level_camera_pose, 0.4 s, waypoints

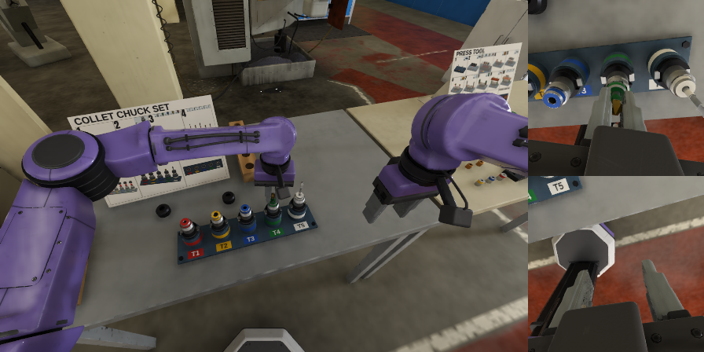R 247 369 228, 0 100 1, 98 0 19, 59. L 24 477 344, 0 100 0, 100 0 -2, 14. Base. Head 0 49. Camera 1473, 0 75 66, 100 0 0
R562592307500600501598500519059 L506619336500600500600500498014 B500500500 E500500

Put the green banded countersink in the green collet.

L506620337499600500600501497000
